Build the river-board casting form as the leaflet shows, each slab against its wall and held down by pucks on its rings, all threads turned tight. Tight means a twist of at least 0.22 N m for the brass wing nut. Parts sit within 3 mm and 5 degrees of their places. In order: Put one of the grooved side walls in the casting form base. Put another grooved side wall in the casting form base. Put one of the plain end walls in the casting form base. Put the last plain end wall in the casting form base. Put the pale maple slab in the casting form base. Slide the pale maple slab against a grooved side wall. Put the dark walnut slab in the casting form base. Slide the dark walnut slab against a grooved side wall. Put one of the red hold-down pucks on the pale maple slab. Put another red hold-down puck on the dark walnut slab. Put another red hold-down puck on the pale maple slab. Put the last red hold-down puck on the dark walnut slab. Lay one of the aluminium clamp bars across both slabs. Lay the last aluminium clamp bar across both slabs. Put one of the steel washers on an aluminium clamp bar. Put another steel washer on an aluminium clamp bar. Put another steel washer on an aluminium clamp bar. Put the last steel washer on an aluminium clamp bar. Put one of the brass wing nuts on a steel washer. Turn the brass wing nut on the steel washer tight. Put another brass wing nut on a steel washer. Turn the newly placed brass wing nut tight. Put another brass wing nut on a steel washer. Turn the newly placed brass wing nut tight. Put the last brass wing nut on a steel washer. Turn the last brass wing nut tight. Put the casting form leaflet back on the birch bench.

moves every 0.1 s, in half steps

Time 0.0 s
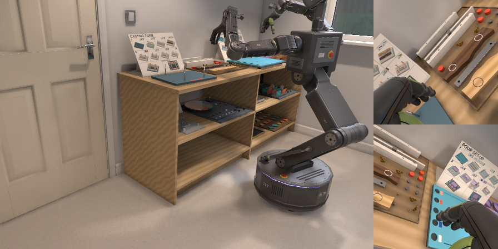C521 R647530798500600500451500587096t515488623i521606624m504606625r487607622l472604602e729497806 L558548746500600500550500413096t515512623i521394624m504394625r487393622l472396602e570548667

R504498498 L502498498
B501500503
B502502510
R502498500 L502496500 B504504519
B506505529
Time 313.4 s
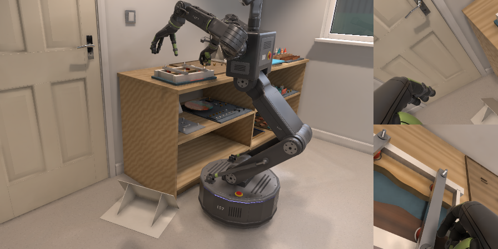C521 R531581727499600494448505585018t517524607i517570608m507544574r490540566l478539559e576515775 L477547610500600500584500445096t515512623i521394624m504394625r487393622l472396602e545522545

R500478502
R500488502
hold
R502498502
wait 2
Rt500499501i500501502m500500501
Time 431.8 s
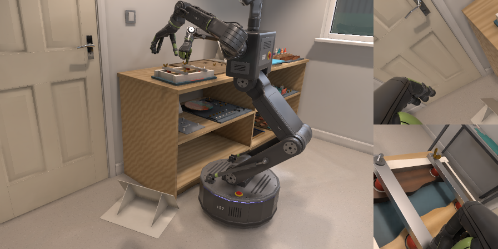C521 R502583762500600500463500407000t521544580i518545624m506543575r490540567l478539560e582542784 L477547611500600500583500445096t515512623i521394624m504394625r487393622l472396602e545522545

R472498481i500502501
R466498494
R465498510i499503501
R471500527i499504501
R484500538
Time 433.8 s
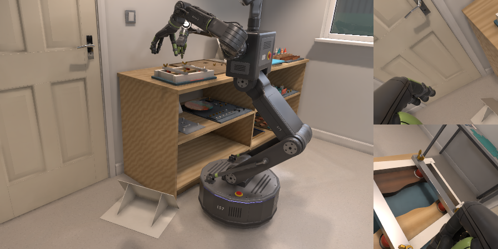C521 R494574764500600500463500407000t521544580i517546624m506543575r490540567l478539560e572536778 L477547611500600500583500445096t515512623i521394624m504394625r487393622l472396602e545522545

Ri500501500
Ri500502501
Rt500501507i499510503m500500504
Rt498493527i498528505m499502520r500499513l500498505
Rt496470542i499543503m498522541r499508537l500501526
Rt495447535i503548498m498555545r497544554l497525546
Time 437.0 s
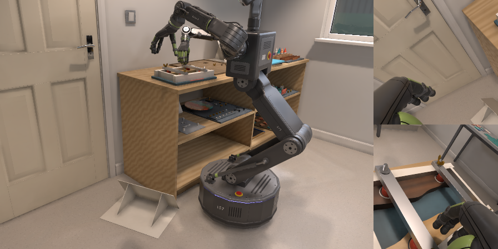C521 R502582763513599496470500405037t515537624i521589625m504589626r486571622l472592608e573540778 L477547610500600500584500445096t515512623i521394624m504394625r487393622l472396602e545522545

Rr501487498l501500500
Rt502510497r501487497
Rt503515494r502488497
Rt503516494r502488497
Rt503516493r502487496
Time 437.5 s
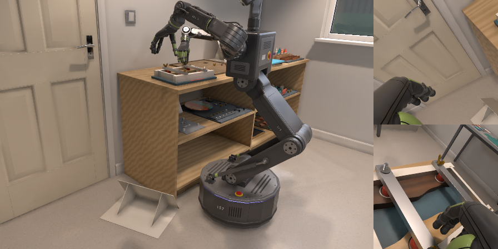C521 R502582763513599496470500405031t516543623i521589625m504589626r488555620l472592608e573541778 L476547611500600500584500445096t515512623i521394624m504394625r487393622l472396602e545522545

Rt502515493r502486494
Rt501513494r502485492
R504496500500504500500t500512494r502485491
R504494500500516500500t498511494
R502494500500532502500
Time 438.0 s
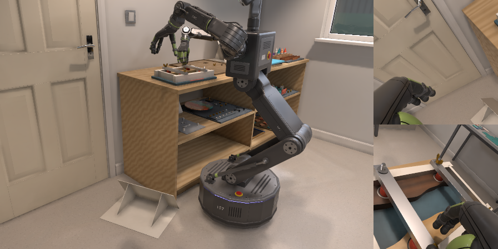C521 R502583762514599495466500406028t517546622i521589625m504589626r486549618l470592608e574541779 L476547610500600500584500445096t515512623i521394624m504394625r487393622l472396602e546522545

R500494500500538502500
R500494502500540502500
R500494502500540502500
R500494502500540500500e538490520
R500494502500542500500
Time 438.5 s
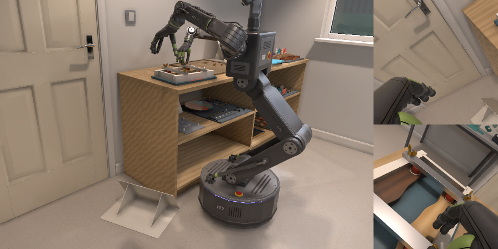C521 R502583761511599491437500423030t516544622i521589625m504589626r485549619l468592608e583541784 L476547610500600500584500445096t515512623i521394624m504394625r487393622l472396602e545522545

R500494502500542502500
R500494502500542502500
R500496504500542500500t502513494r502500499
R500496504502542500500t503514494r503499498
R500496504502540502500r503497496
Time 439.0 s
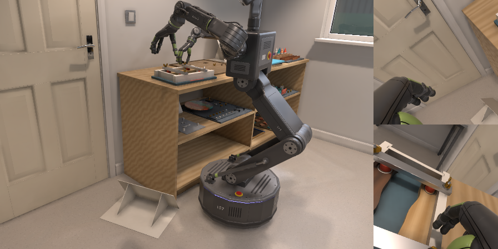C521 R501582760508599488415500447032t516542623i521589625m504589626r485553620l469593608e592539788 L477547610500600500583500445096t515512623i521394624m504394625r487393622l472396602e545522545

R498496502500540502500t503512495r504492494
R496496500500538500500t502510497r504485492e516478504
R498498500500524500500r503485493
R500498500
hold
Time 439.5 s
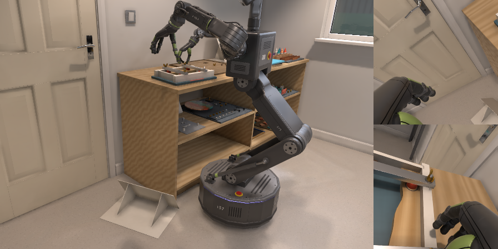C521 R500582760503599486404499472036t517538624i521589625m504589626r490557620l472592608e595536789 L477547611500600500584500445096t515512623i521394624m504394625r487393622l472396602e545522545

R502498500
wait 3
R502498498
hold
hold
Rt500511497r499487493
Rt503523490r499484492
Rt503523490
hold
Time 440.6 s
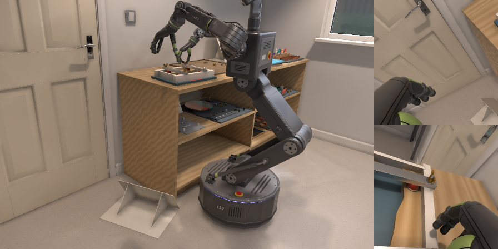C521 R500582760503599486404499472035t514539624i521589625m504589626r486557620l471592608e595536789 L477547610500600500584500445096t515512623i521394624m504394625r487393622l472396602e545522545

Rr504484491
hold
hold
hold
hold
R502498498500496500500t502516494r500488494
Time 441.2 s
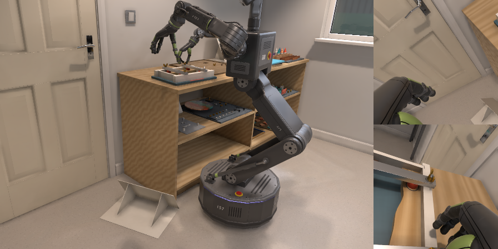C521 R500582760503599486404499472034t517540624i521589625m504589626r490557620l472592608e595536789 L477547611500600500583500445096t515512623i521394624m504394625r487393622l472396602e545522545

R502498498500490500500t501506498r500496498
R502496498500488502500t500499500i500501500m500501500r500501500l500501500
R502494498500488502500t500496500i500504500m500504500r500503500l500503499
R502492500500490500500t500495500i500505500m500505500r500505500l500504498
R502488500500492500500i500501500m500501500l500501499
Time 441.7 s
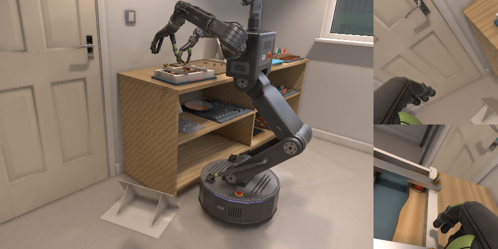C521 R500581760505599487408499462040t517537624i521592625m504592626r491560620l473594608e594537788 L477547610500600500584500445096t515512623i521394624m504394625r487393622l472396602e545522545

R502480500500496500500t499489501i500495500m500496500r500511501l500497501
R502474502t499481501i500491500m500492500r499513502l499496501
R502470502t499482501i500490500m500491500r498513501l499495501
R502470500t499487500i500492500m500491500r497510501l500492500
R502480500r498506500l500496499
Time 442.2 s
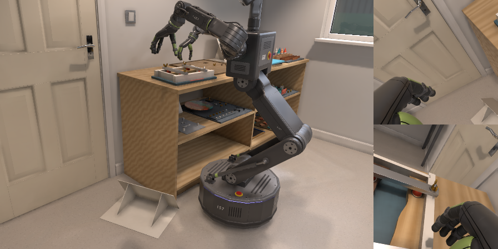C521 R501575760505599487408499460050t515517625i521582625m504583626r489576621l473583611e593535788 L477547610500600500584500445096t515512623i521394624m504394625r487393622l472396602e545522545

Rr499504500l500499499
Rl499502499
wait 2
Rt500497500i500503501m500501500r500499500
Rt500489501i501511502m501508501r500487496l501493500
Rt500480500i502520500m501517501r501469479l504473493
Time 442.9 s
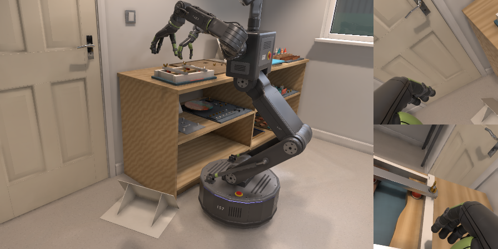C521 R500574760505599487408499460053t515513625i521582626m504581626r488579621l472582609e593535788 L477547610500600500584500445096t515512623i521394624m504394625r487393622l472396602e545522545

Rt500477498i502520498m502523499r502462455l507458472
Rt500483498m502519499r502475452l505466456
Ri501507498r501491470l502484462
Rl500499477
Rr500500498l500500492
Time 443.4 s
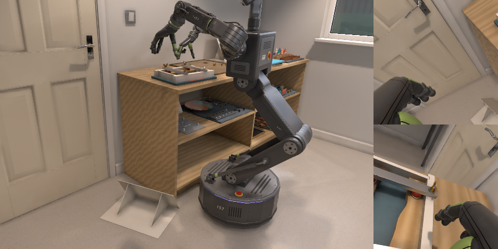C521 R500574760505599487408499460096t515488623i523605624m507606626r490540570l478539564e593535788 L477547610500600500584500445096t515512623i521394624m504394625r487393622l472396602e545522545

R504498504t500505501i500493501m500494499r500500496l501500496
R514498522502506500500t500517501i500483501m500488499
R527498543502512500500t500516501m500489500e539496510
R543500565502520502500t500513500i500487500m500487500e559494512 Le498502500
R555502582502526502500t500513500i500487500m500487500
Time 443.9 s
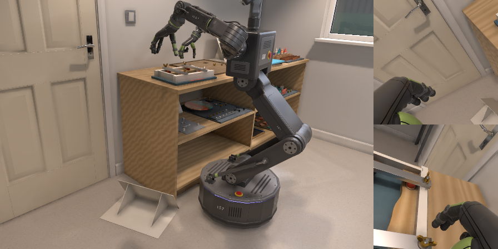C521 R506574769503599488405499469071t515504624i524588625m506594625r490540567l479539560e601534790 L476547610500600500584500445096t515512623i521394624m504394625r487393622l472396602e545521545

R561504589504526500500t500514500i500487500m500488500
R557502589504526500500t500514500i500488500m500488500
R557508589504528500500t500511500i500490500m500488500
R557512591504528500500t500508500i500496500m500488500e560504501
R555514590504528498500t500502500i500496500m500495500e553498498
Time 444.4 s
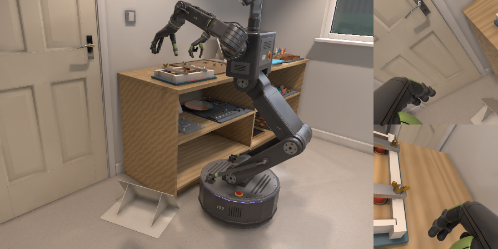C521 R522576794499600491400499494035t515522624i524571625m506574625r490540567l479539560e620536792 L477547610500600500583500445096t515512623i521394624m504394625r487393622l472396602e545522545

R555512588504528498500t500502500m500496500
R555514588504528500500t501506498i500495499m500497499r500500499l500500499
R555516588504528500500t500501500i500499500m500498500
R555518588504526498500t501508498i500496499m500496499
R555516588504526498500t500497501i500502501m500501501
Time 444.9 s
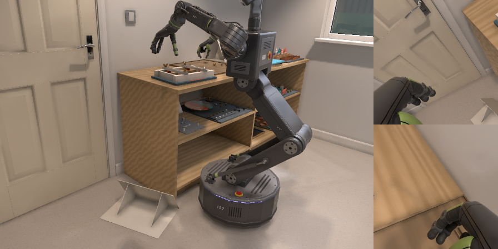C521 R537581818498600494402499521027t515526624i524568625m506569625r490540566l479539559e631538791 L477546611500600500584500445096t515512623i521394624m504394625r487393622l472396602e545522545

R555516588504528498500t500498501m500500501l500500501
R555516588504528498500m500501501
R555518586504526498500e508496497
R555516586504524498500
R553512584504524498500
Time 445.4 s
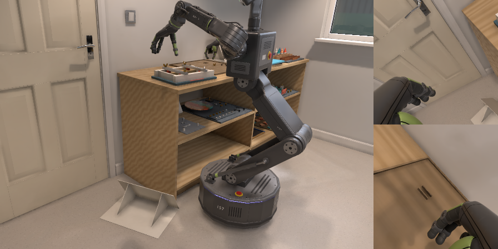C521 R552585843498600498410499544030t515524625i524569626m506569626r490540566l478539560e635538790 L477546611500600500584500445096t515512623i521394624m504394625r487393622l472396602e545522545

R550516578504524498500
R537516562504518498500
R527518543502512498500
R514518524
R505518509
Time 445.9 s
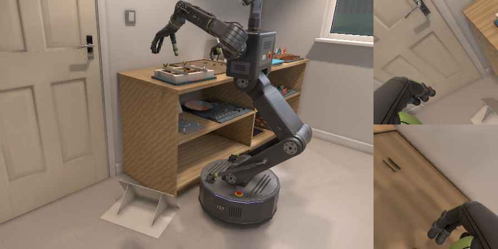C521 R562590858499600500418499557030t515524625i524569626m506569626r490540566l478539560e633540790 L477546611500600500584500445096t515512623i521394624m504394625r487393622l472396602e545522545

R500510500502502500500
hold
hold
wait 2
R498498500
R496498500
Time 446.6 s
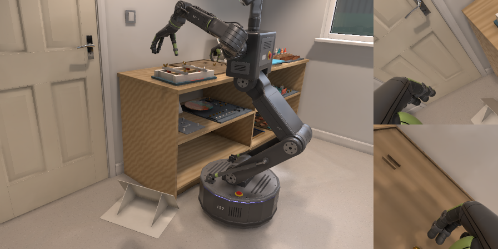C521 R562592858499600501418499558030t515524625i524569626m506569626r490540566l478539560e634540790 L477546611500600500584500445096t515512623i521394624m504394625r487393622l472396602e545522545

hold
hold
hold
R500510498
R500522498498500498500
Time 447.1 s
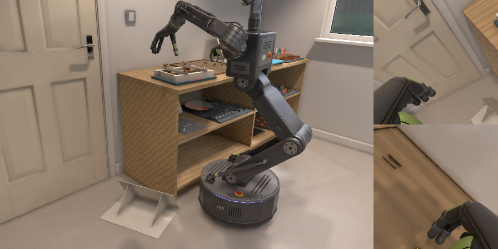C521 R562594858499600500418499558030t515524625i524569626m506569626r490540566l478539560e633541790 L477546611500600500584500445096t515512623i521394624m504394625r487393622l472396602e545522545

R500524500
R500518500
R500516498
R500516498
R500514500
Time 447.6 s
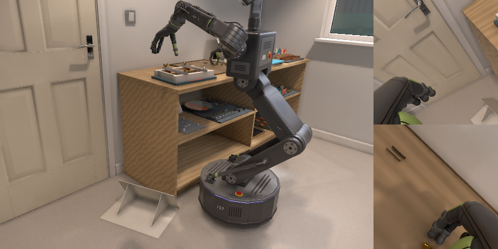C521 R562599858500600500418500558030t515524625i524569626m506569626r490540566l478539560e633542790 L477546611500600500584500445096t515512623i521394624m504394625r487393622l472396602e545522545

R500512500
hold
R498500500
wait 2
Rt500506500i500494500m500495500
hold
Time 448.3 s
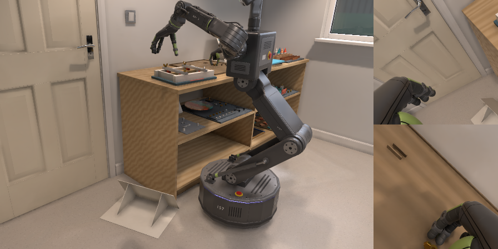C521 R562600858500600500418500558025t515527625i524567626m506567626r490540566l478539560e632543790 L477546611500600500584500445096t515512623i521394624m504394625r487393622l472396602e545522545

Rt500506500i500494500m500494500
Rt500505500i500494500m500494500
Rt500505500i500494500m500494500
Rt500505500i500494500m500494500
Rt500505500i500494500m500494500
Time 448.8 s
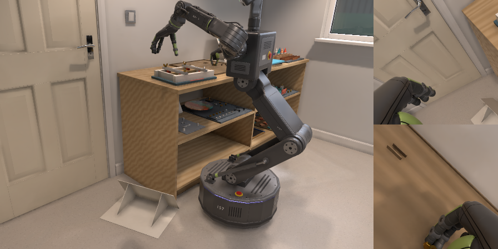C521 R562600858500600500418500558010t515533625i524558626m506559626r490540566l478539560e632543790 L477546611500600500584500445096t515512623i521394624m504394625r487393622l472396602e545522545

Rt500500499i500494499m500499499
Ri500493499
Rt500507498i500498499m500496498l501500499
Rt501513497i499498499m499494498r500501498l501501498
Rr500500497l501500497
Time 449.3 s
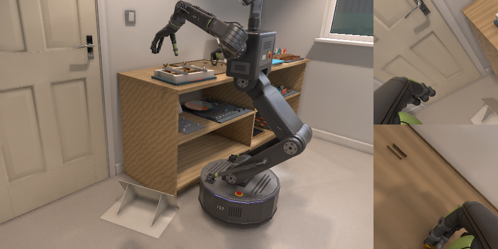C521 R562600858500600500418500558007t515534625i524554625m506558626r490540565l479539558e632543790 L477546611500600500584500445096t515512623i521394624m504394625r487393622l472396602e545522545

Rr500500497
Ri499497499m500494498r500500497l500500497
R500500500t500509497r500500497
Rm500493497r500500497l501501498
Rr500500497l501501498
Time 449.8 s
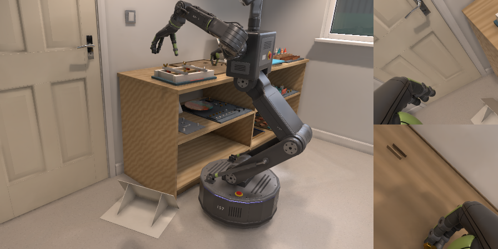C521 R562600858500600500418500558007t516535624i524555626m506559626r490540561l479540555e632543790 L477546611500600500584500445096t515512623i521394624m504394625r487393622l472396602e545522545

hold
Rr500501498l500500498
R500494500
R500482500
R498466496r500501499l500501499
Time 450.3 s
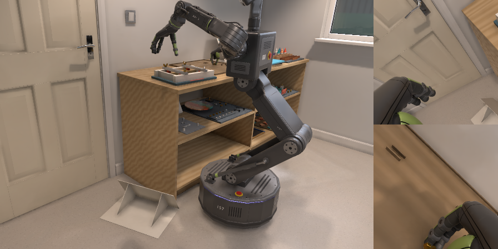C521 R562598858500600500418500558007t515535624i524555626m506558626r490541558l479540553e633543790 L477546611500600500584500445096t515512623i521394624m504394625r487393622l472396602e545522545

R496452485500498500500
R490452461500490500500
R482464428500482500500r499501499l500501499
R476474405500478500500
R475478397500476500500t500511497m500493497r499501499
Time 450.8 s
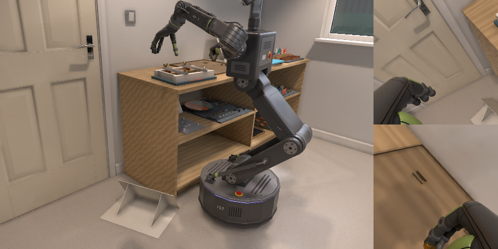C521 R558588841500600501411500546007t515535624i524555626m506558626r490542557l478542551e640540788 L477546611500600500584500445096t515512623i521394624m504394625r487393622l472396602e545522545

R475478397500476500500t500512497i499496499m500492497r500501499
R475476397498478500500t500513496i499495498m500491496e523492490
R475476397498478500500e517492492
R475476397498478500500m499491496e513496493
R477478399498478500500i499496499e506498497
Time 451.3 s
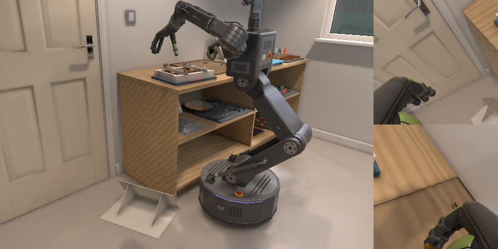C521 R551582812500600501403499526006t515535625i524554625m507558626r490543556l478542551e647539786 L477547611500600500584500445096t515512623i521394624m504394625r487393622l472396602e545522545

R477476399498478500500e500496498
R475476397498478500500e494492501
R475476397498478500500
R475478399498478500500
R475480399500478500500
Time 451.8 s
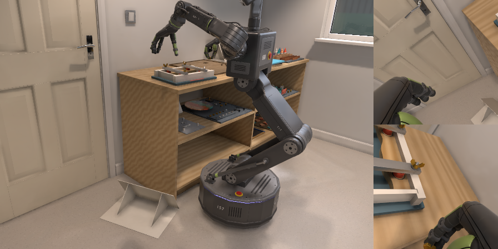C521 R544576784499600500400499505006t515535625i523554626m506558626r490543556l478542551e644537787 L477546610500600500584500445096t515512623i521394624m504394625r487393622l472396602e545522545

R477480399500478500500
R475480397498478500500t500510497i499497498
R475484397498478500500t500508498i500498499m500492496
R475488399498478500500e446482512
R475488399498478500500e437476509
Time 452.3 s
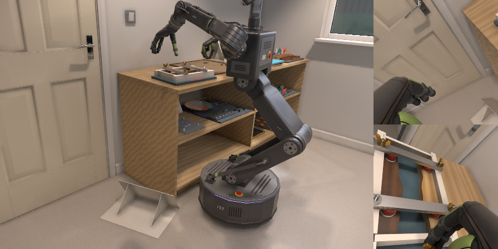C521 R538571755499600500401499484007t515534625i524554625m507558625r490543556l478542551e632534790 L477546610500600500584500445096t515512623i521394624m504394625r487393622l472396602e545522545

R477492397498478500500t500510497
R477496399500478500500
R476498403500478502500
R481508419498482500500
R486518442498486500500
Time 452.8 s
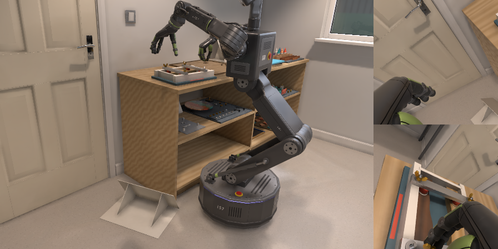C521 R532572729500600500406500466007t516534625i524554625m507558625r490543556l478542551e611529791 L477547610500600500584500445096t515512623i521394624m504394625r487393622l472396602e545522545

R494522467
R499524488
R500518498500498502500
hold
hold
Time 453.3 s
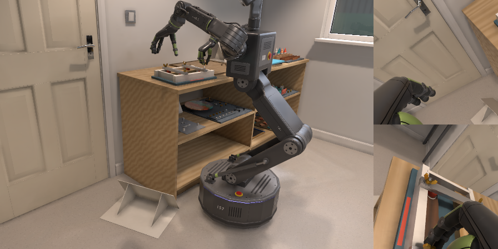C521 R531576726499600500407499463007t516534625i524554625m507558625r490543556l478542551e607531791 L477547610500600500584500445096t515512623i521394624m504394625r487393622l472396602e545522545

hold
hold
R502498504
R501498506
hold
hold
R502500502
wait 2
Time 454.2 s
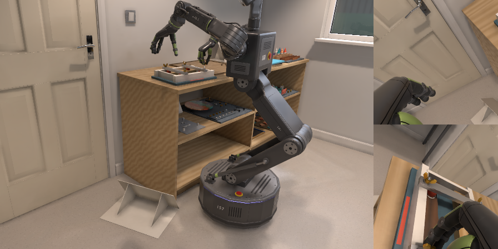C521 R531576727499600500407499463007t516534625i524554625m507558625r490543556l478542551e608531791 L477547610500600500584500445096t515512623i521394624m504394625r487393622l472396602e545522545

R500502500500504498500
R500504500502508496500
R498504498502508496500
R498504498502506496500e484488496
R500504500502504496500
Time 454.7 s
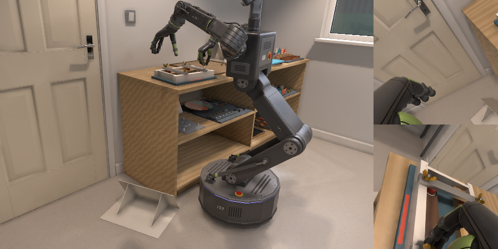C521 R531577726502600501405502468007t516534625i524554625m507558625r490543556l478542551e605530790 L477547610500600500584500445096t515512623i521394624m504394625r487393622l472396602e545522545

R500504502
R502502502500502500500
R502500500
hold
hold
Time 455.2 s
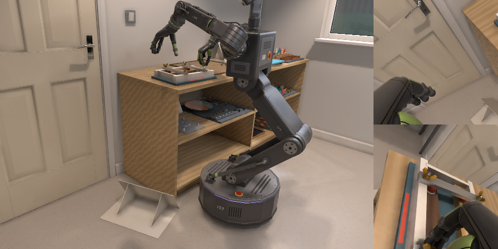C521 R531578726503600502405503470007t516534625i524554625m507558625r490543556l478542551e604530790 L477547610500600500584500445096t515512623i521394624m504394625r487393622l472396602e545522545

R500498502498500500500
R500496504
R500498504498500502500
R500500502
hold
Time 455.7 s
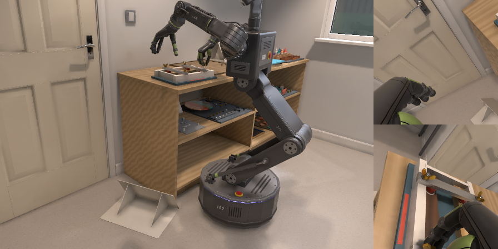C521 R531578726502600501405502470007t516534625i524554625m507558625r490543556l478542551e604530790 L477547610500600500584500445096t515512623i521394624m504394625r487393622l472396602e545522545

hold
hold
R500502502498500498500
R502504502
R502504502
R502504502
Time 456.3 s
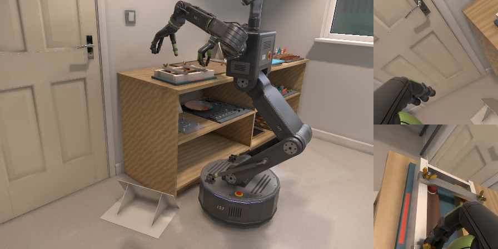C521 R531579726503600500405503470007t516534625i524554625m507558625r490543556l478542551e604531790 L477547610500600500584500445096t515512623i521394624m504394625r487393622l472396602e545522545

R500504502
R500504502
hold
Rt501511497i500499500
hold
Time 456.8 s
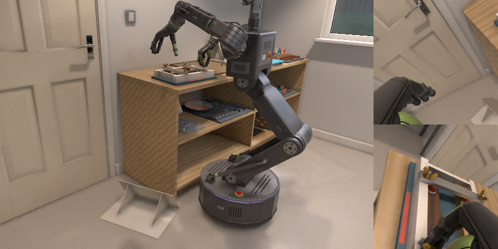C521 R531580726503600500405503470007t516534625i524555626m507558625r490543556l478542551e604531790 L477547610500600500584500445096t515512623i521394624m504394625r487393622l472396602e545522545

hold
R502504502t501518494i498494498m498489495r500500501l500499501
R502508502t502529488i497489495m498484491
R500508502t503534483i496486493m498481489
R500506502m499481489l501501500
